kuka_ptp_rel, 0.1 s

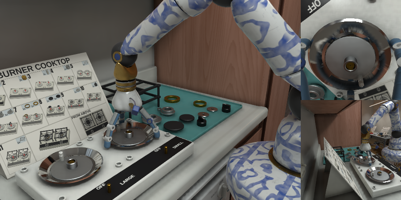R joints -32 34 -15 96 10 51 -17, 515 175 60, 0 0 -100, 86 51 0, 142, tips 0 -90 142, 77 44 143, -75 43 144. Torso joints 582. Base. Camera -45 715 472, 61 -71 -36, -76 -65 -2

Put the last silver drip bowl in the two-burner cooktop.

PTP_REL {A1 -0.06, A2 -0.05, A3 -0.01, A4 0.01, A5 -0.02, A6 0.04, A7 0.06}
SET_thumb({thumb_x 0.0, thumb_y -3.8, thumb_z -1.2})
SET_index({index_x 3.7, index_y 2.7, index_z -1.8})
SET_middle({middle_x -5.2, middle_y 2.6, middle_z -2.4})
